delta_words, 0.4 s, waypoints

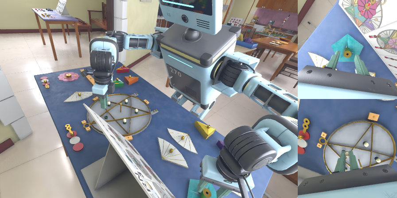R -144 427 514, 0 100 1, 10 -1 100, 13. L 243 441 186, 0 100 0, -96 0 27, 46. Base. Camera 495, 8 58 81, 99 -14 0

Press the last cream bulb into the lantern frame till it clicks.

R right 9 down 14 near 16 tipaway 0 close 13 L right 0 B500500500
